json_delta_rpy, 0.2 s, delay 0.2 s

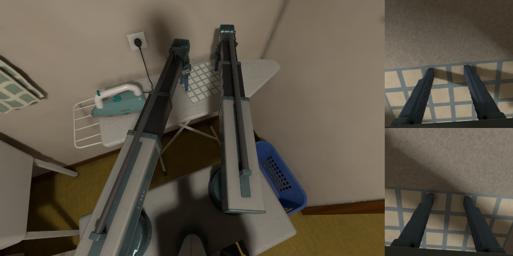R 678 -452 892, 0 0 -100, -99 -11 0, 50. L 652 -220 892, 0 0 -100, 99 11 0, 50. Camera 22 -25 1574, 45 -18 -87, -36 -93 0

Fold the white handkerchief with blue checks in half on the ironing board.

{"right": {"position": {"x": -0.1, "y": 1.2, "z": 0.5}, "rotation": {"roll": -0.1, "pitch": -0.1, "yaw": 0.0}, "grip": 0.50}, "left": {"position": {"x": -0.1, "y": 0.0, "z": -0.5}, "grip": 0.50}}
